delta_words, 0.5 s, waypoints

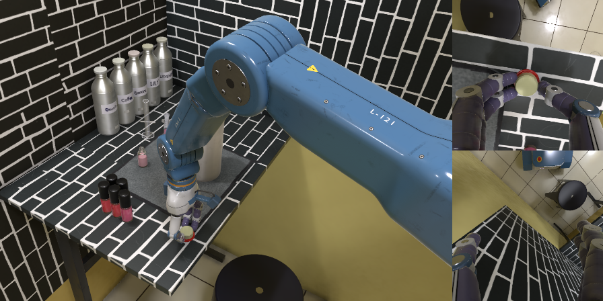R 595 259 783, 0 100 0, -96 0 -28, 126, tips 0 -75 146, 12 74 147, -12 74 147. L -48 685 590, 5 100 -1, -38 1 -93, 25, tips 0 21 145, 12 -22 146, -12 -21 146. Camera 703, 4 61 80, 100 -7 0

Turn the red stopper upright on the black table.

R left 1 tipaway 0 L left 3 up 7 near 1 tipaway 1 ccw 1 tipleft 3 close 16t500494499i500507499m500501500
